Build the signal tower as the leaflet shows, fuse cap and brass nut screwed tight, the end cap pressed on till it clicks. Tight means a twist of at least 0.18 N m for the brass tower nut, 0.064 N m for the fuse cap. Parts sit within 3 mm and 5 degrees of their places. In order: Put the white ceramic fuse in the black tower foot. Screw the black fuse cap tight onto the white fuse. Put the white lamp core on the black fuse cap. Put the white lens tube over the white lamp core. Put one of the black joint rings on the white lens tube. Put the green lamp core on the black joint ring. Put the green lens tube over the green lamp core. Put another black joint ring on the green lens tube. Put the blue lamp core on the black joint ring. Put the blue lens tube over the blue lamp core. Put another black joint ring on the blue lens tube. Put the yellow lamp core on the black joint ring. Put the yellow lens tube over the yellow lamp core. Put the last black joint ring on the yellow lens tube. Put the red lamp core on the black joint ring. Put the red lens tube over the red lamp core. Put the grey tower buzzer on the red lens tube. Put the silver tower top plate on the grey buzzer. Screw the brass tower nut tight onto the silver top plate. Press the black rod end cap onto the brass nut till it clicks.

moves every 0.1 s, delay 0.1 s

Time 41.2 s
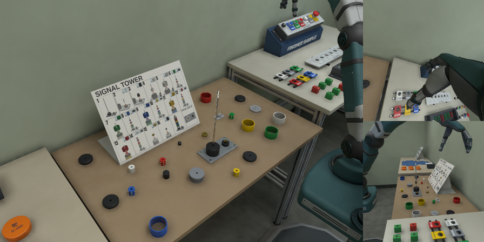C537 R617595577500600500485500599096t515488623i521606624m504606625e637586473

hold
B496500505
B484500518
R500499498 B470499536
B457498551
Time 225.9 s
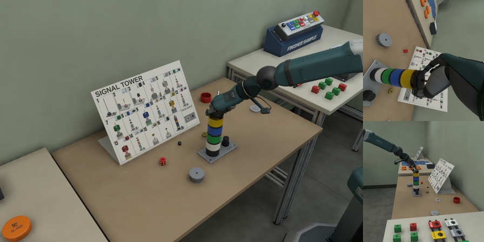C537 R532654467485582555404500473033t516514624i516579626m507545563e644576419

hold
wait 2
Rt500507499i500492499
R501499499t501500500i500500501
R501498498t500498500i500502500
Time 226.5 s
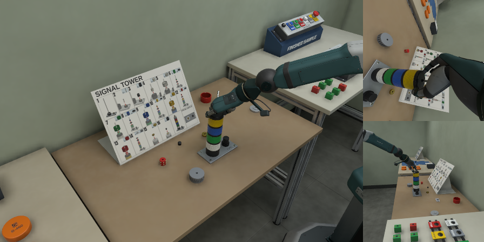C537 R532655467485582555404500473034t515513624i515580626m507545563e643576419

R501498496t500496500i500504500
R502496492500499500500t500491500i501509499m500499503
R502495488500498500500i500508499m500499506
R500494481500497500500t500495500i500505500
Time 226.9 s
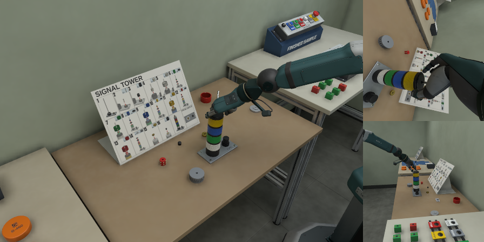C537 R533654464484582555404500472043t515508624i515586626m507544564e644576418

R496496474500495500500m500500506
R489504472500494500500m500500506
R480512473500494500500
R471520476500494500500
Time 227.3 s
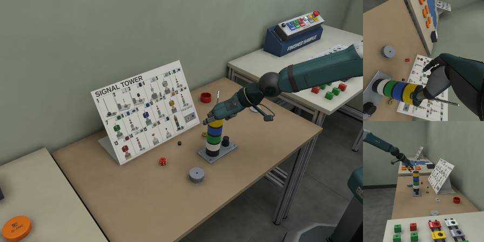C537 R530654454480582554406500465047t515504624i515589626m507543572e645575416

R465524479500495500500
R462527484500496500500
R462528489500497501500
R461529494500497501500
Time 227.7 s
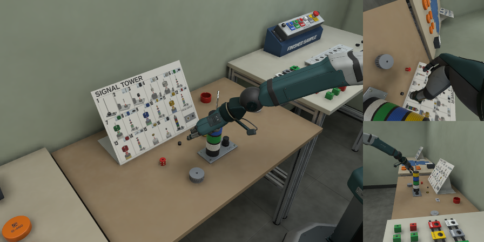C537 R512667446477582552409501458047t515504624i515589626m507544574e628584417

R460529498
R461529501
R464528502500499501500
R468525501
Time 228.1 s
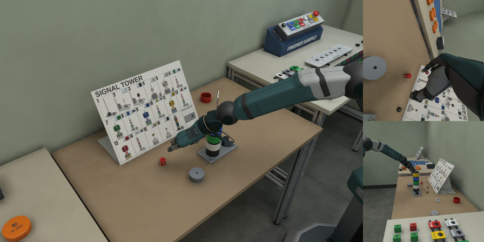C537 R498678447476582551410501457047t515504624i515589626m507544574e615593419

R472522501
R478517500
R484512499
R492506499
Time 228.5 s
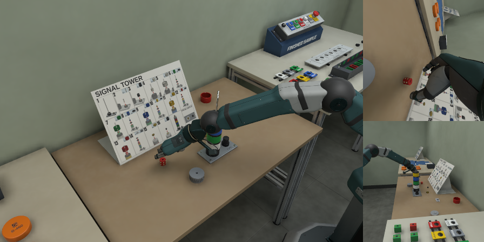C537 R487687447476582551410501456047t515504624i515589626m507544574e605606420

hold
hold
R500499500500500500500
hold
R499503501t500513500i500490500
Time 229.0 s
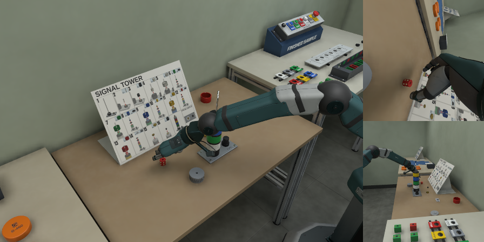C537 R485688447475582551410500456047t515504624i515589626m507544574e603608421

R498509503i500489500
R497515506500501500500t500512500i500490500
R496521509t500499500i500499500
R496522509500501500500t500503500i500495499m500500499
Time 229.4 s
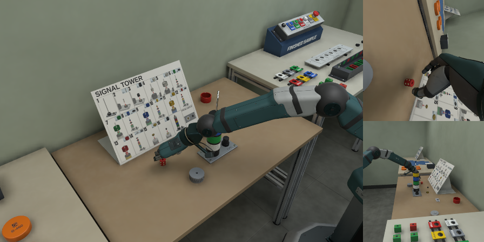C537 R484691448476582551410500456031t516516624i515579626m507544574e602610421

R496521508500501500500t500502500i500494500m500500501
R497516506i500495500
R498512504t499500500i500500501
R498507503t500506499i500494499m500500499
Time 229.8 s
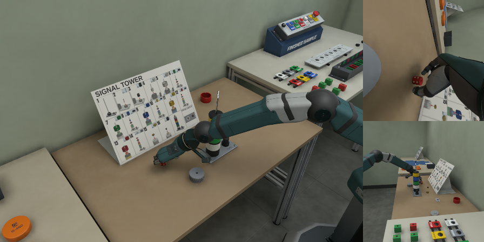C537 R483700452477582552409501458026t515518624i515574626m507543574e598617423

Rt500503500i500499500m499500500
Rt500505500i500494499m500500499
Rt500500501i500502500m500500501
Rt500499500
Rt500504500i500496500
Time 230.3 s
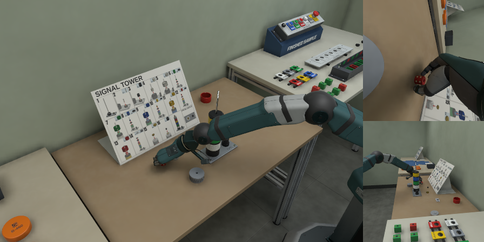C537 R482702452476582552409501458020t515522624i515570625m506543574e598618424

Rt500505500i500496500
Ri500495500
Rt500505500i500495500
Rt500505500
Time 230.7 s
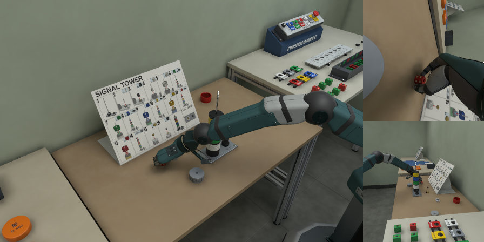C537 R482702452476582552409501458015t515526624i515568625m506543575e598618424

Ri500495500
Rt500500499i500499500
Rt500505498i501494498m500500499
Rt501511497i502489497m500500497
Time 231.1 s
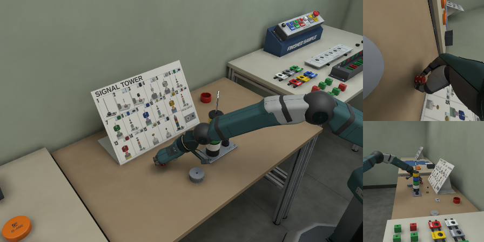C537 R482702452476582552409501458011t515528625i515565626m506543575e598618424

Rt501514496i502486495
R501496500m500500497
R501488500t501513496m500500497
R502477501m500500497
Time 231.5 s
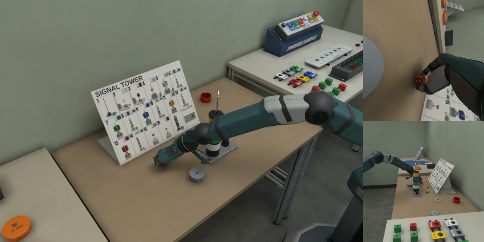C537 R483701452477582552409501458009t516530624i516563625m507544571e598617423

R505467502500501500500m500500497
R509459503i502487496m500500497
R513453505500501500500
R516451506500502500500m500500497
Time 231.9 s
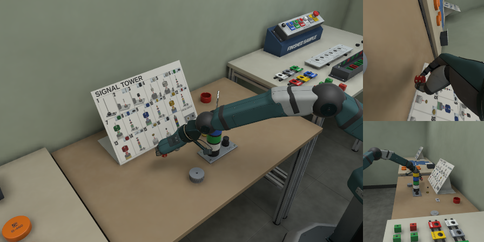C537 R485688453477582552409500459009t516530624i516563625m507544568e602610423

R519453505
R520454504m500500497
R520453505500502499500
R520452507
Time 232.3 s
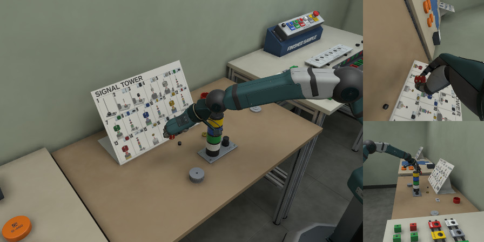C537 R492667455477582553408500460009t516530624i516563625m507544565e612597422

R519452508500502500500m500501499
R519452508500502500500
R520453509499503499500
R522455509
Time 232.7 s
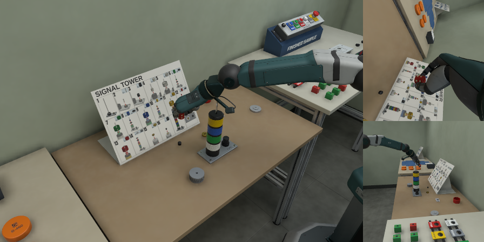C537 R501646458478582553407500463009t516530624i516563625m507544563e623588421

R526456509500502500500
R530459510500503500500
R532463510500503500500
R533472511500504499500
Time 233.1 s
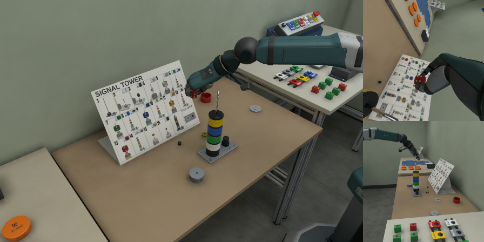C537 R512627461481582554406500466009t516530624i516563625m507545563e633581420

R535483512500504499500
R532496510500504500500
R526507509500503500500
R517514506500502499500
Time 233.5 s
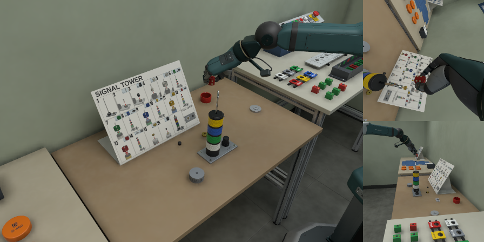C537 R527619465483582554404499471009t516530624i516563625m507545563e645575417

R508515503
R503511502
R501505501
hold
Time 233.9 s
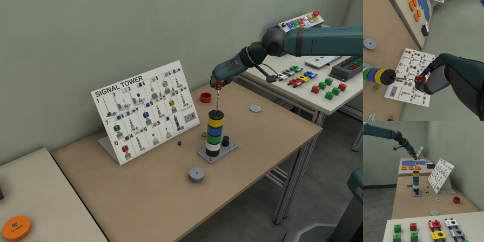C537 R531625467485582555404500473009t516530624i516563625m507545563e649574417

hold
R500501501
R501502501
R501504501
R501505500
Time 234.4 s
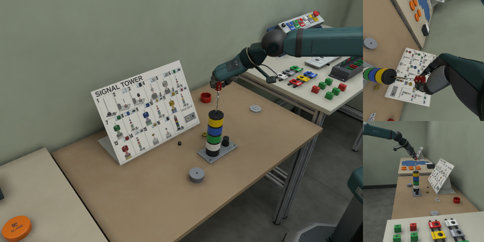C537 R532626467485582555404500473009t516530624i516563625m507545563e649574417

R500505500
R500504500
R501505500
R501505500
